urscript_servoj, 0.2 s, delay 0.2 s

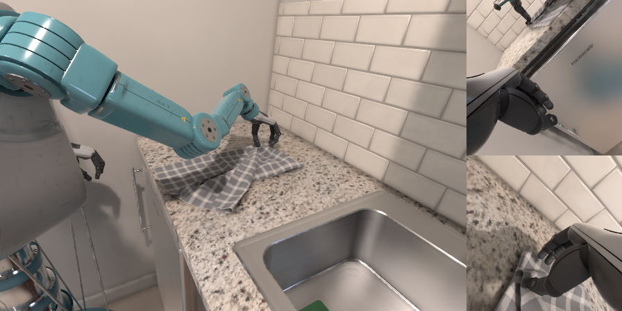R joints 47 29 -17 63 -2 -75 55, 616 -489 945, 7 -10 -99, 60 -79 12, 36, tips 15 21 124, 21 72 126, 4 73 125. L joints 1 27 -45 126 12 -56 6, 308 31 855, 12 -13 -98, -66 73 -18, 10, tips 15 -34 124, 21 -59 125, 4 -60 125. Torso joints 370. Camera -243 -619 1324, 85 25 -46, 30 -95 5
servoj([0.8271, 0.5147, -0.2935, 1.1081, -0.0270, -1.3082, 0.9523]) # right
rq_move(158) # right
set_thumb([0.015, 0.021, 0.124]) # right
set_index([0.021, 0.072, 0.126]) # right
set_middle([0.004, 0.073, 0.125]) # right
servoj([0.0247, 0.4737, -0.7857, 2.2001, 0.2177, -0.9830, 0.1038]) # left
rq_move(229) # left
set_thumb([0.015, -0.034, 0.124]) # left
set_index([0.021, -0.059, 0.125]) # left
set_middle([0.004, -0.060, 0.125]) # left
set_torso([0.370])

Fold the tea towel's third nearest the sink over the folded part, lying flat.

servoj([0.8661, 0.5209, -0.2885, 1.1030, -0.0171, -1.3337, 0.9215]) # right
rq_move(160) # right
set_thumb([0.015, 0.022, 0.124]) # right
set_index([0.021, 0.073, 0.126]) # right
